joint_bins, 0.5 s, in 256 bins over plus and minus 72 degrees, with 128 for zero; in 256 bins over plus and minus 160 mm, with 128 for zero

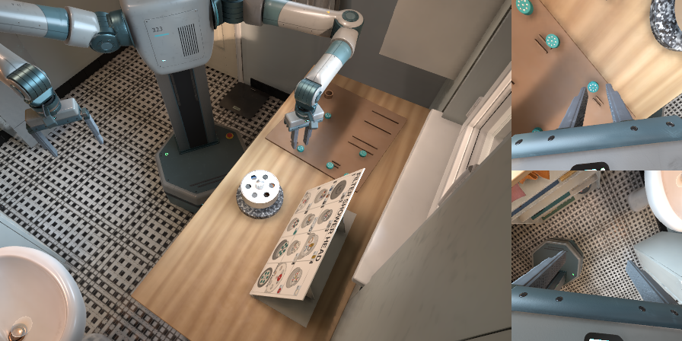R joints -16 125 19 123 -61 72 -141, 446 -403 251, 0 0 -100, 0 -100 0, 128. L joints 86 57 -92 111 -94 86 -124, 556 326 63, 0 0 -100, 2 -100 0, 39. Torso joints 690. Base. Camera 1245 -96 1088, -52 18 -84, 35 94 -1

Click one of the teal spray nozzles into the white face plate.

128 128 128 128 128 128 128 255 127 129 128 129 127 127 127 78 128 128 128 128
